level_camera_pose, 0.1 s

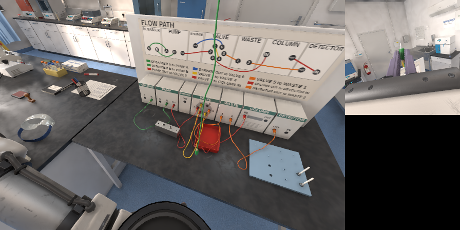R 74 -190 312, 82 -21 53, 54 0 -84, 11. Base. Head -8 44. Camera 659, 0 69 72, 100 0 0
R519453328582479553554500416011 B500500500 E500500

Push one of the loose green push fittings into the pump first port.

R519452328582479553554500416000 B520528492
